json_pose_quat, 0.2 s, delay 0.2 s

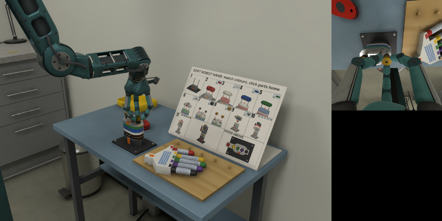R 473 -95 134, 0 1 -100, -72 -70 0, 21, tips 0 -19 153, 16 9 152, -17 10 153. Base. Camera -374 -760 590, 78 50 -38, 54 -84 -1
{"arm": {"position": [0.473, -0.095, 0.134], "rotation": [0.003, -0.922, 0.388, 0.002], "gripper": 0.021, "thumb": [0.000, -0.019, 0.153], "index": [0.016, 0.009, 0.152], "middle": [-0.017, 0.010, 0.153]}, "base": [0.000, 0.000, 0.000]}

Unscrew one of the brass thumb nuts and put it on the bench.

{"arm": {"position": [0.473, -0.095, 0.133], "rotation": [0.002, -0.940, 0.341, 0.002], "gripper": 0.003, "thumb": [0.000, -0.004, 0.145], "index": [-0.001, -0.001, 0.142], "middle": [0.002, -0.001, 0.141]}}
